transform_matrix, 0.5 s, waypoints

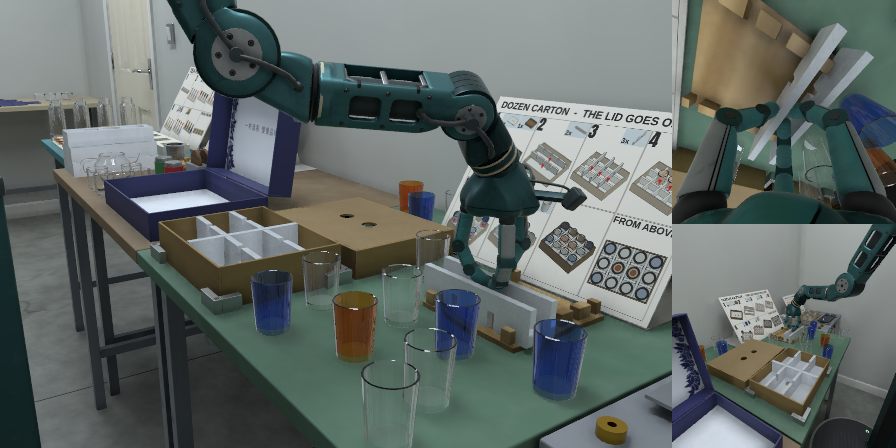R 465 -277 60, 0 0 -100, -97 23 0, 11, tips 0 -16 152, 11 6 150, -11 6 151. Base. Camera -238 -671 363, 69 67 -28, 70 -72 0
matrix: -0.226 -0.974 0.002 0.465 -0.974 0.226 -0.001 -0.277 0.001 -0.002 -1.000 0.060; gripper: 0.011; thumb: 0.000 -0.016 0.152; index: 0.011 0.006 0.150; middle: -0.011 0.006 0.151
base: 0.000 0.000 0.000

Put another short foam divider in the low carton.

matrix: -0.214 -0.977 0.002 0.463 -0.977 0.214 -0.001 -0.270 0.000 -0.003 -1.000 0.138; gripper: 0.000; thumb: 0.000 -0.007 0.148; index: 0.009 0.001 0.148; middle: -0.008 0.000 0.149
base: 0.000 0.000 0.001
